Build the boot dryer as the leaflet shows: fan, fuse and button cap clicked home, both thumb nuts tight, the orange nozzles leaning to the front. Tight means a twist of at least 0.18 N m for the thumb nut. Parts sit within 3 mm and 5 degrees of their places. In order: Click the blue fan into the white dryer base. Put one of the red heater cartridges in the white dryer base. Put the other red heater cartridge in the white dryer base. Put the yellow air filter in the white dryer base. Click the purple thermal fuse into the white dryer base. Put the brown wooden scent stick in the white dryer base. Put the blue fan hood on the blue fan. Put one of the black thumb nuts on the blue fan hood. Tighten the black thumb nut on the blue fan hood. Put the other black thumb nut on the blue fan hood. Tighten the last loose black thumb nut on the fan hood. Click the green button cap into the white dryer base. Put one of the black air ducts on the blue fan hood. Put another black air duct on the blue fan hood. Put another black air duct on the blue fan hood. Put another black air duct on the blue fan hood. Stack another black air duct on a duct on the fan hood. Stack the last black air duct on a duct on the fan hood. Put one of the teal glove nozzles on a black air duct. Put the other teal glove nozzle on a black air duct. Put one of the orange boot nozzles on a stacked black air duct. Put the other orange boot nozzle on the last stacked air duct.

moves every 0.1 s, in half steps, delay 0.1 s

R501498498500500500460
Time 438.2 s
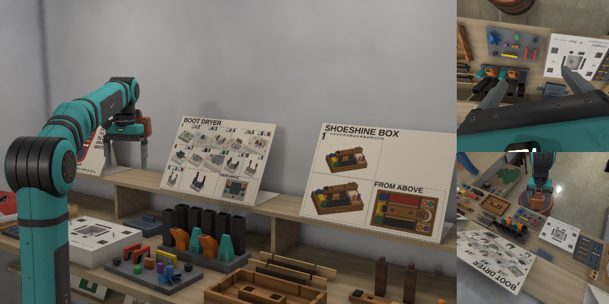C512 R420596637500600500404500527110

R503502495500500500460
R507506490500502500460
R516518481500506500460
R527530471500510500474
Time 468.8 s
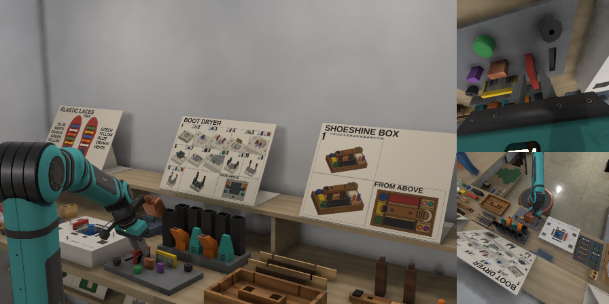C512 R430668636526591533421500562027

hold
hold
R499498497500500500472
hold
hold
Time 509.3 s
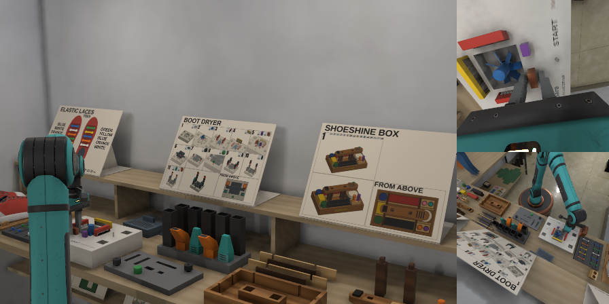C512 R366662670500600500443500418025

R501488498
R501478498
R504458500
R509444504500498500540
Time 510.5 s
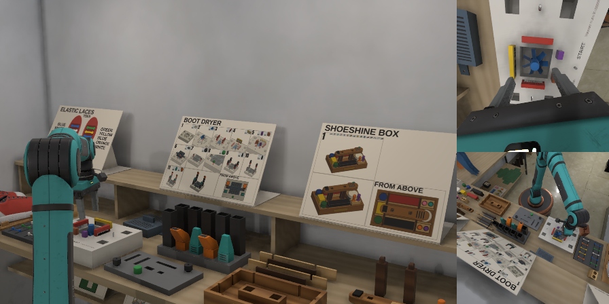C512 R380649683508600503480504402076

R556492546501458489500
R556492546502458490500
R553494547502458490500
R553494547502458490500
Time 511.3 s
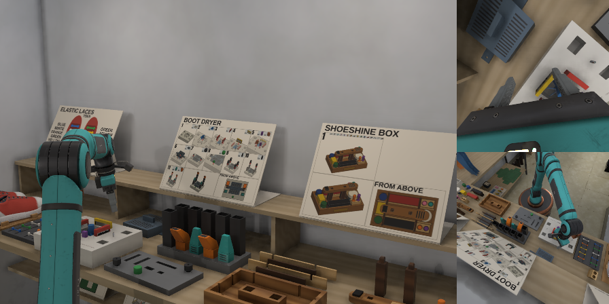C512 R398648699515598510530505405076

R554492545502458490500
R555496548502458490500
R553496547502458490500
R552496546502458490500
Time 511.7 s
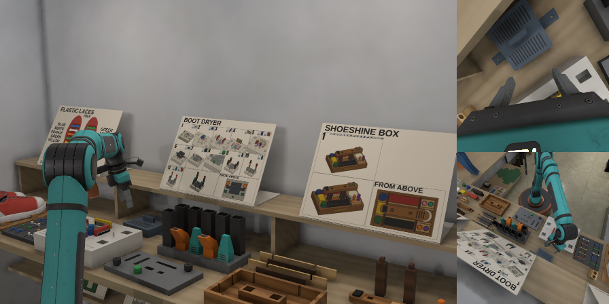C512 R409647709518597516557504418076

R547500542502460490500
R542508537502462490500
R534514531502468492500
R530518525501476494500
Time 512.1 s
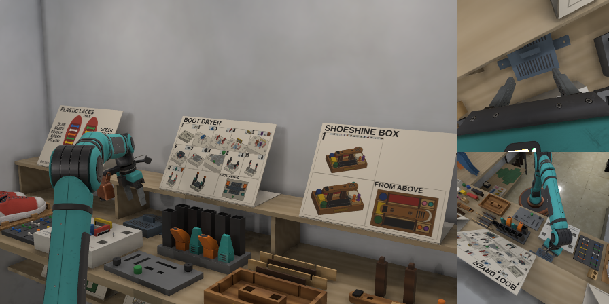C512 R416649715519596521574501432076

R528528524502486496500
R527538523
R521544521
R517546516500500500500
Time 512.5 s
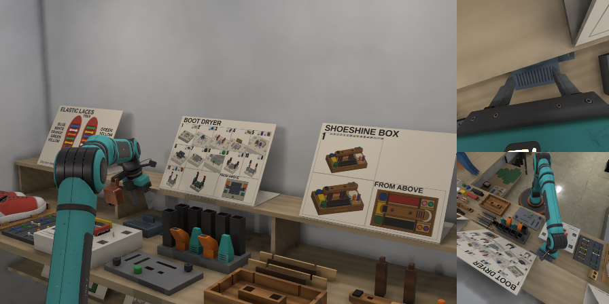C512 R420655719519596522577500436076

R513540510
R510530507
hold
hold
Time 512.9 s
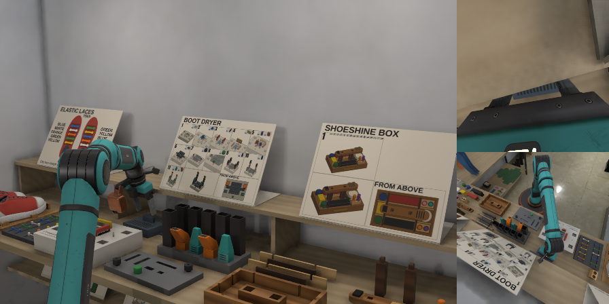C512 R421662721519596522577500436076

hold
R501502498503500499500
R501506498
R499512497503500497500
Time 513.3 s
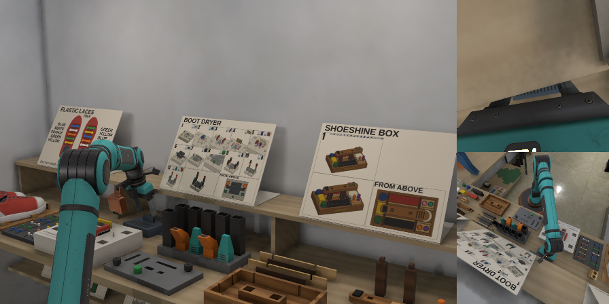C512 R421662721519595523577500436076

R501512498503500497500
R503514499
R504514500
R505516503
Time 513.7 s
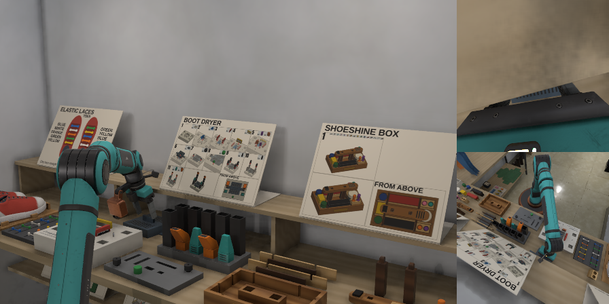C512 R422666721520595524577500436076

R505516503
R505516503
R504512502
R502506501
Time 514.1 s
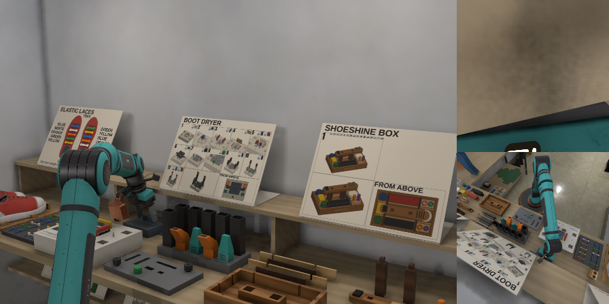C512 R422668722520595524577500436076

hold
R501498498
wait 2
R502498496500500500460
R502496496500500500460
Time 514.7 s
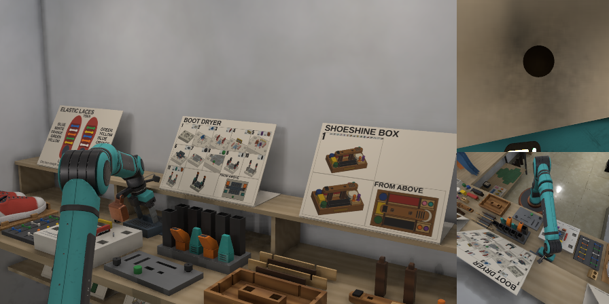C512 R422669722520595524577500436070

R501496498500500500460
R501496498500500500490
R501496498500500500490
R501496498500500500490
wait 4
R500490496
R498484495
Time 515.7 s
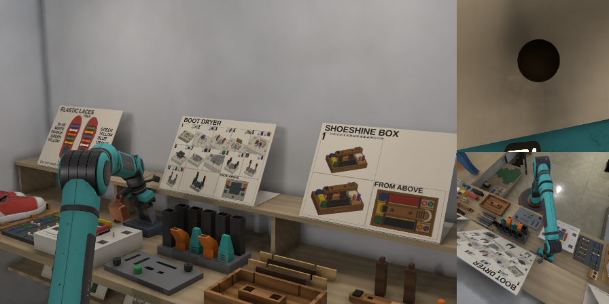C512 R422669722520595524577500436059

R495474491
R493466490
R492460488
R493454486
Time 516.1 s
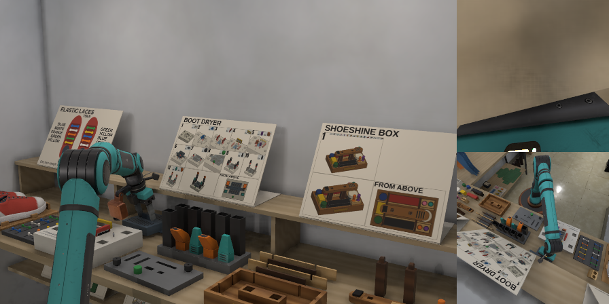C512 R421664721520595524577500436059

R490444484
R487432481
R483422479
R480418476
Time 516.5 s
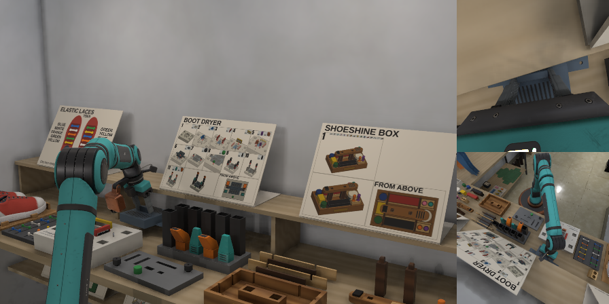C512 R419656719520595524577500436059

R470428464502498501500
R456444451
R441466437500496500500
R430484428500496500500
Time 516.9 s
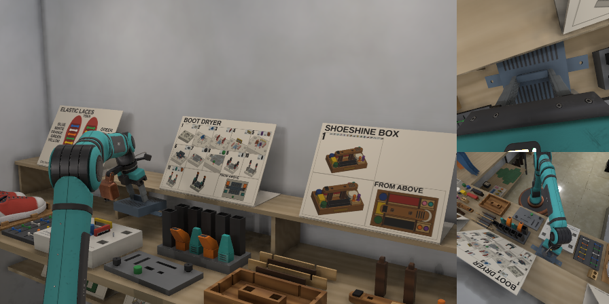C512 R413644712520595525577501436059

R425494424500494500500
R424496421500494500500
R425494419
R424496421499494502500
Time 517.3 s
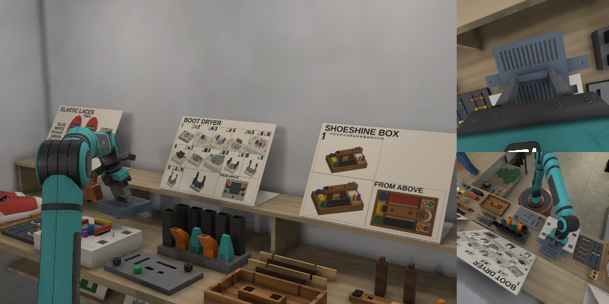C512 R400643699520595526579500439059

R426498422
R427498424499494502500
R435496430
R443498438497496501500
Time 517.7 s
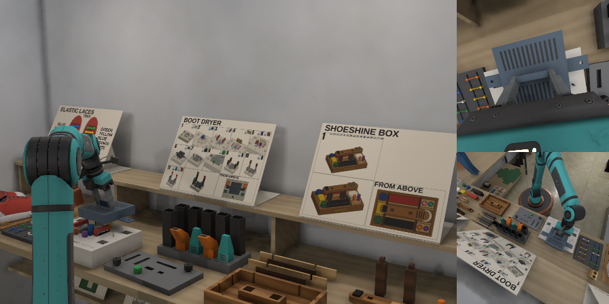C512 R387644686519595526581500441059

R456502451499496502500
R468508465
R481510478500498500500
R492512490
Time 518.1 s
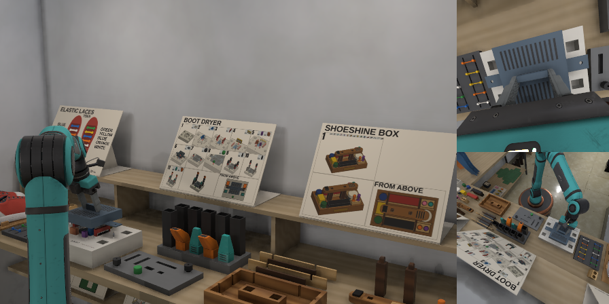C512 R379645678518595526582500443059

hold
R502502496
hold
hold
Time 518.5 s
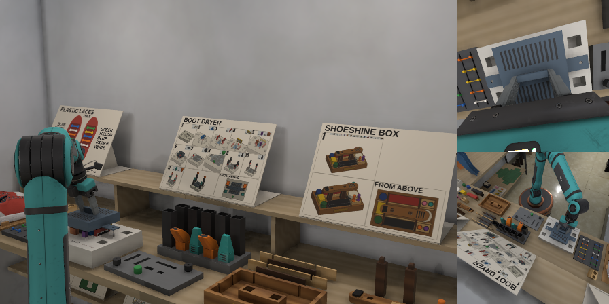C512 R378646677518595526582500443059

R501500498
R501504498
R502508496
R502510496
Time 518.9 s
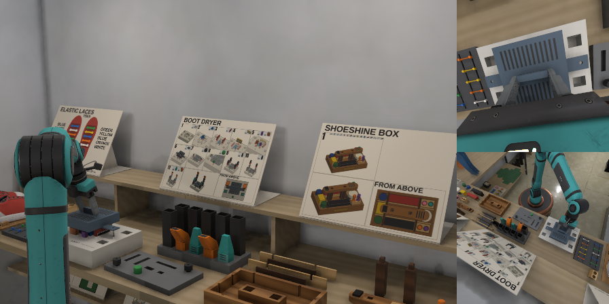C512 R378647677518595526582500443059

R502510496
R502508496
R502506496
R502504496
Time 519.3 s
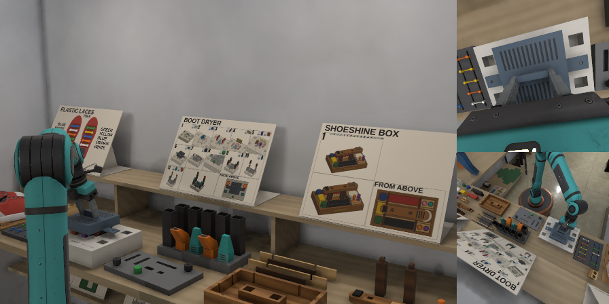C512 R378649677518595526582500443059

R502506496
R501506498
hold
hold
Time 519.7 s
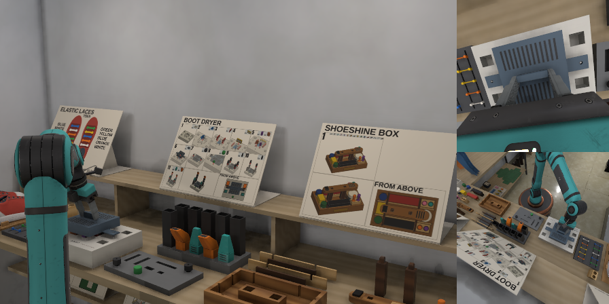C512 R378651677518595526582500443059

hold
R502500496
R502504496
R502508496
R501508498
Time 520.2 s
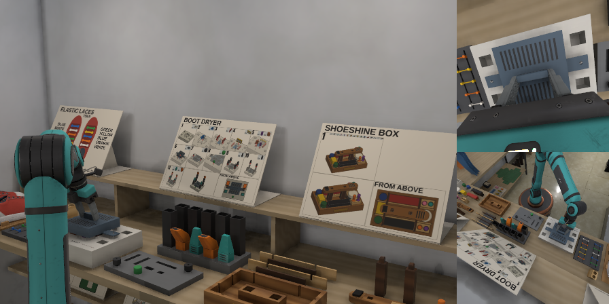C512 R378652677518595526582500443059

R501508498
R501508498
hold
hold
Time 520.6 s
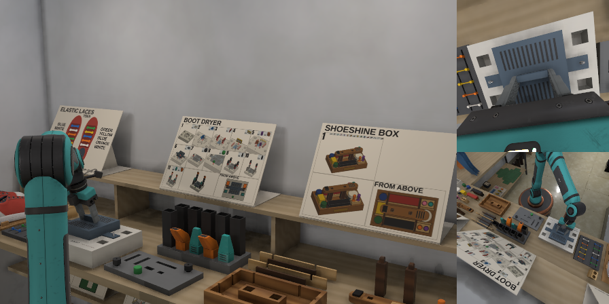C512 R378654677518595526582500443059

R503502499500500500515
hold
hold
hold
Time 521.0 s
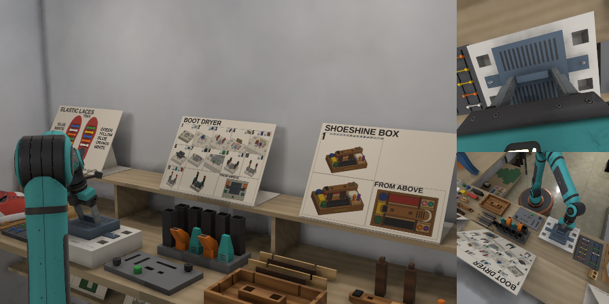C512 R378654677518595526582500443074

hold
hold
R500488496
R499478493
R499458488
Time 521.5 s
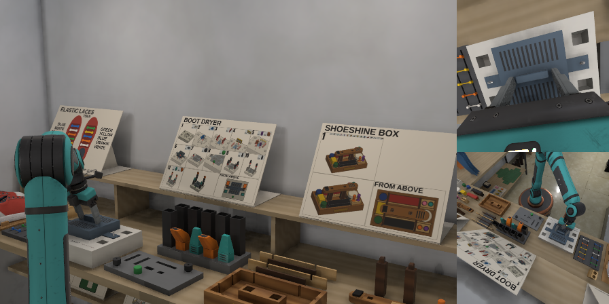C512 R378652676518595526582500443074

R504446482499498502468
R525450456494494504500
R550468426488490508500
R568486401482486509500
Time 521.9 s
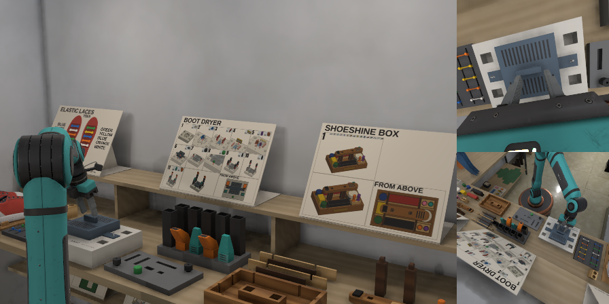C512 R383645668514596522584500446042

R573494390482486511500
R574498389482486509500
R574500389481486509500
R575500389481484509500
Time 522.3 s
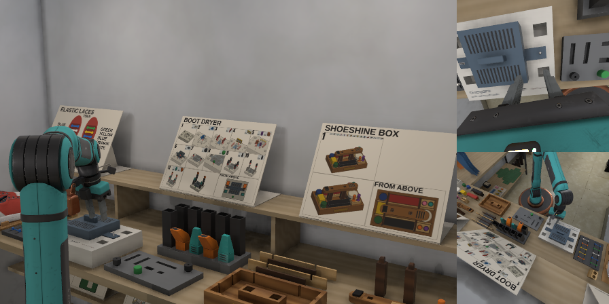C512 R394645651508599514588500453042

R575502391481484509500
R572504397482486509500
R563510408483488508500
R547526431486492507500
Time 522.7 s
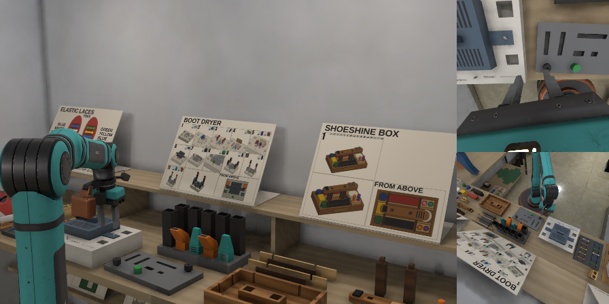C512 R407646633501600504592501462042

R532542455490494502500
R516558479
R506564492
R502566496
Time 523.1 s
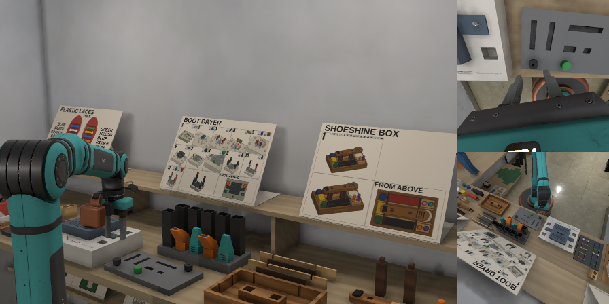C512 R411655628500600500593500464042

R501566498
R501564498
R502562496
R501550498
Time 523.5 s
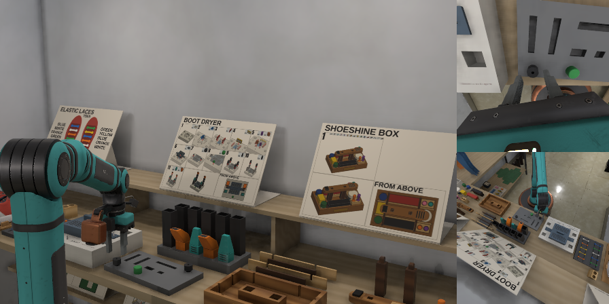C512 R411668628500600500593500464042

R499536497
R499518497
hold
hold
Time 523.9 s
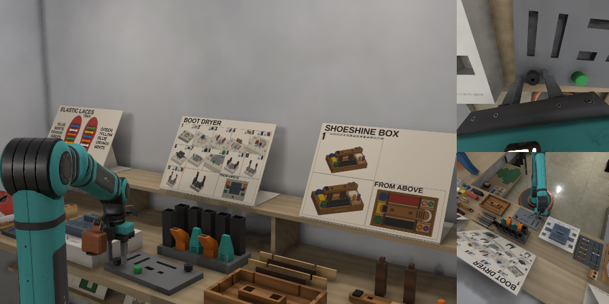C512 R411672628500600500593500464042

hold
R501496498500500500496
hold
R501498498500500500496
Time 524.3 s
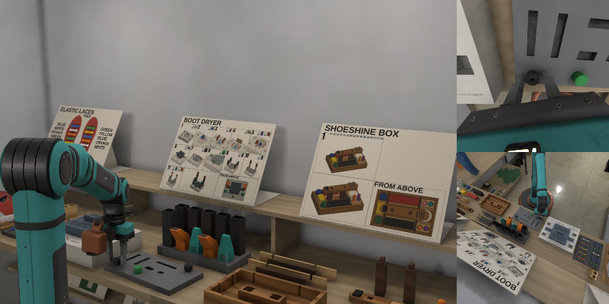C512 R411672628500600500593500464038

hold
R498498499500500500496
hold
R501498498500500500496
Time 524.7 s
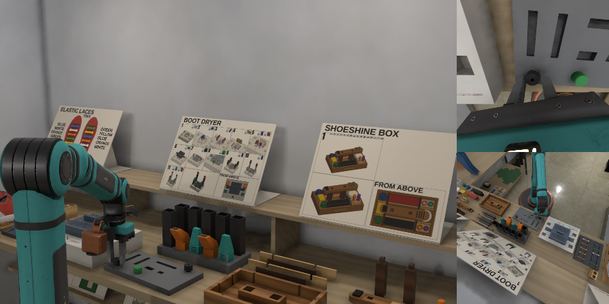C512 R411672628500600500593500464026

R501498498
R501498498502500501496
hold
R501498498500500500496
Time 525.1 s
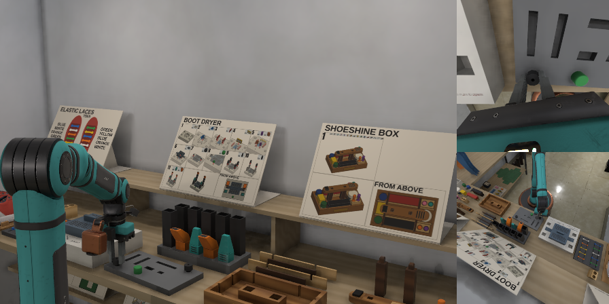C512 R411672628500600500593500464024

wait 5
R499498497
hold
R498498499
hold
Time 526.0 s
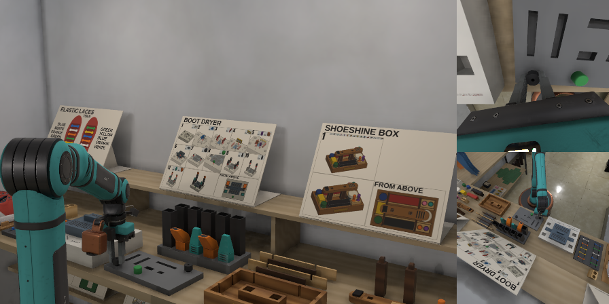C512 R411672628500600500593500464024

hold
hold
R501490498
R501480498
R501464498
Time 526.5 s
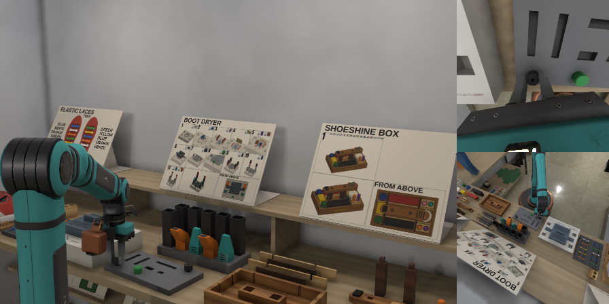C512 R411671628500600500593500464024

R501448498
R498424499
R497406503
R483396518500498500500
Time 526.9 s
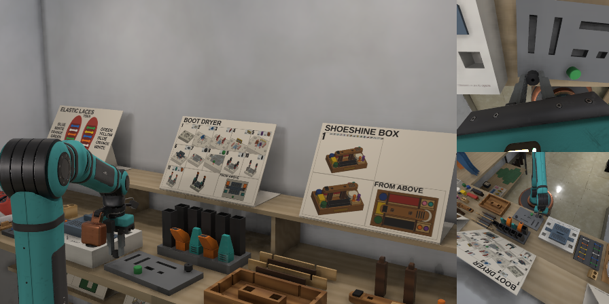C512 R411662628500600500593500464024

R467400538500496500500
R444426564500492500500
R428456584500490500500
R419482595500488500500
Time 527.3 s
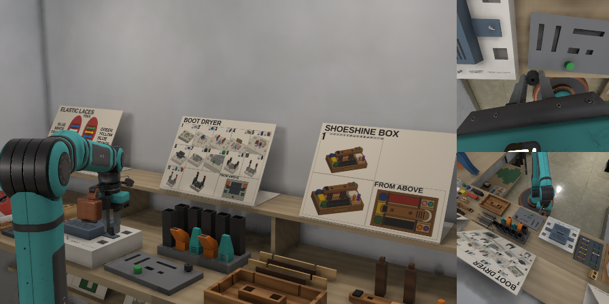C512 R404646635500600500594500467024

R415494597502488501500
R414498595502488501500
R416500596501488503500
R418502596501488503500
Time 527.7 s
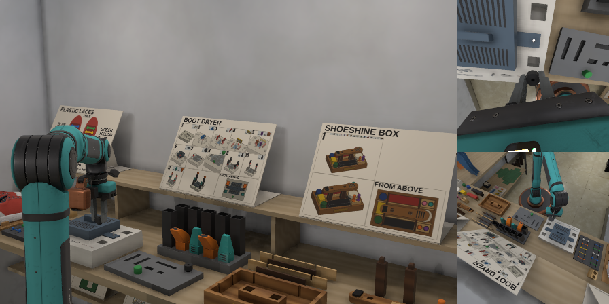C512 R390645653501600500596499474024

R417504598501488503500
R417502598502488501500
R415498597502488501500
R418496596502488501500
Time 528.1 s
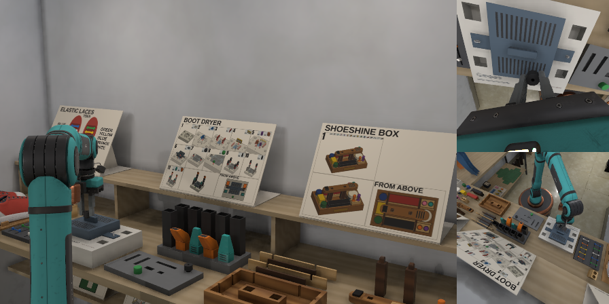C512 R375646670500600500598500481024

R419496595502488501500
R427498587502490501500
R436502576502490501500
R452512555
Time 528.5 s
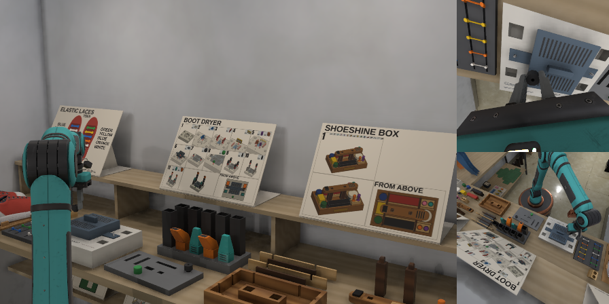C512 R359646689500600500599500488024

R470526537500496500500
R483538518500498500500
R493544506
R500538500
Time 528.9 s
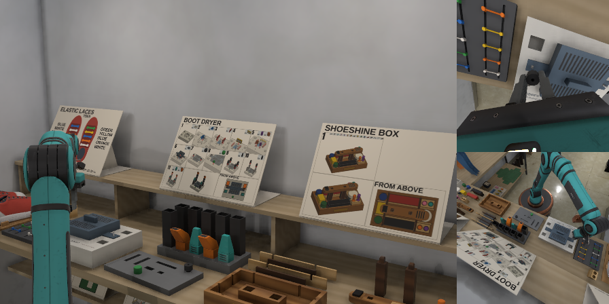C512 R355651694500600500600500490024

R503528497
R503514497
R502506496
hold
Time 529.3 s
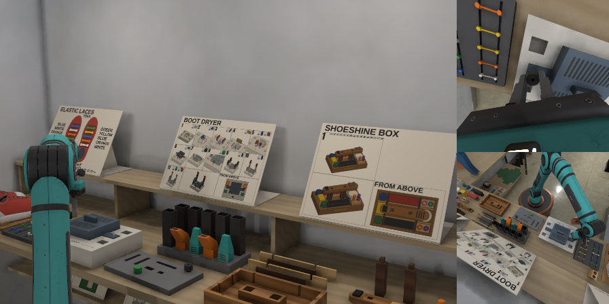C512 R355656694500600500600500490024

hold
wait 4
R503494499
hold
hold
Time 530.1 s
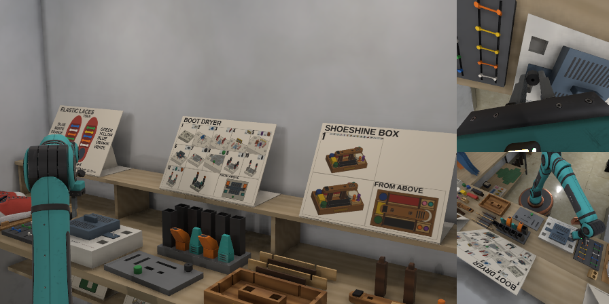C512 R355656694500600500600500490024

hold
R502500496
R503500495
R503502495501500503500
R503502495
